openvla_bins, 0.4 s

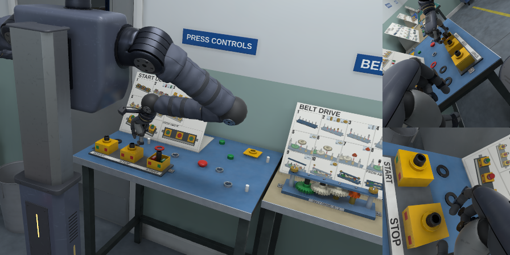R -218 59 1447, -8 93 36, -43 -36 83, 26, tips 16 19 107, 16 77 108, 6 44 66, -9 41 57, -22 41 52. L -567 -130 1599, 14 96 25, -85 -1 53, 19, tips 15 -23 125, 15 -70 125, 6 -43 74, -10 -41 66, -22 -39 59. Camera 700, 8 -92 -38

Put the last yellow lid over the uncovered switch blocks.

188 125 117 130 142 133 78 128 127 128 128 128 128 128 128 132 127 128 130 128 128 130 128 128 128 128 128 128 51 128 128 128 128 128 128 128 128 128 128 128 128 128 128 128
